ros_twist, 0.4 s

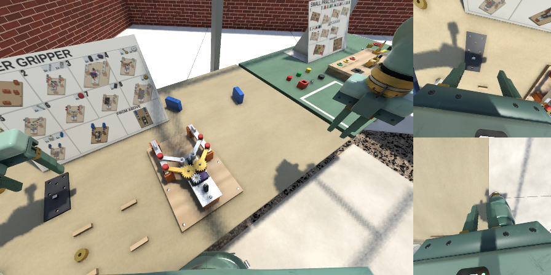R 423 -340 151, 0 0 -100, -76 -65 0, 19. L 336 390 102, 0 -1 -100, 48 -88 1, 74. Base. Camera 183 -2 431, 62 -1 -78, -2 -100 0

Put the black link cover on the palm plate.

right_twist: {linear: {x: 0.000, y: 0.000, z: 0.000}, angular: {x: 0.00, y: 0.00, z: 0.00}}
right_gripper: {position: 0.019}
left_twist: {linear: {x: -0.018, y: 0.046, z: -0.137}, angular: {x: 0.01, y: -0.01, z: 0.10}}
left_gripper: {position: 0.079}
cmd_vel: {linear: {x: 0.000, y: 0.000}, angular: {z: 0.000}}
